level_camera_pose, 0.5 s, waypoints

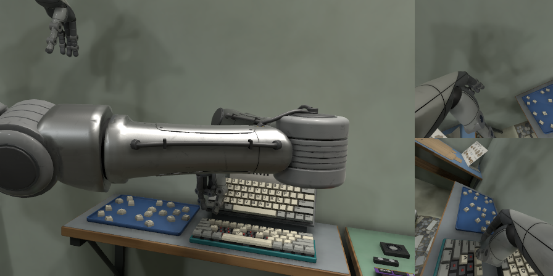R 27 338 928, 0 100 -2, -75 1 66, 10, tips 15 32 134, 16 70 136, 7 47 80, -11 43 71. L -375 -34 1003, 0 100 0, -5 0 -100, 104, tips 9 10 133, 25 -112 135, 6 -113 135, -11 -113 131. Base. Camera 407, 1 17 99, 100 -6 0
R507584482500600498425501566010t500500500i500500500m500500500r500500500 L406491501500600500495500400104t500500500i500500500m500500500r500500500 B500500500

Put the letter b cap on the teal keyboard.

R493586498500600499489501599010i500500499m499500500r500500499
